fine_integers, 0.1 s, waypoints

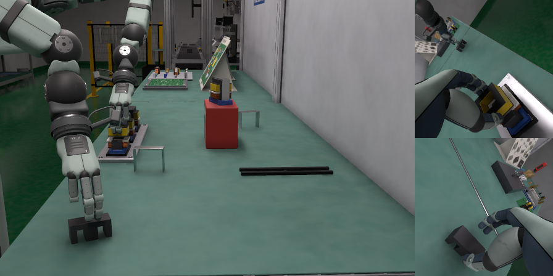R 621 -239 54, 0 1 -100, 79 -62 -1, 47, tips 12 10 105, 20 70 106, 5 70 105, -8 34 56. L 373 143 78, 0 0 -100, -50 87 0, 37, tips 12 -15 104, 20 -64 105, 5 -65 105, -8 -35 47. Base. Camera 1084 -716 342, -45 86 -26, 89 46 1
62134,-23851,5446,-28186,-13727,-10,4727,1238,982,10459,1980,6975,10558,520,6963,10531,-842,3357,5559,37307,14290,7808,8150,-30306,4,3708,1227,-1488,10441,1961,-6446,10511,540,-6466,10507,-845,-3537,4690,0,0,0

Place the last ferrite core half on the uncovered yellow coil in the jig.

62092,-23878,5304,-28148,-13933,77,4738,1242,957,10459,1983,7042,10558,522,7010,10528,-814,3350,5491,37269,14229,7874,8192,-30273,-34,2274,1466,-3743,9915,1859,-5271,10313,455,-5283,10201,-843,-3541,4682,-53,-7,1
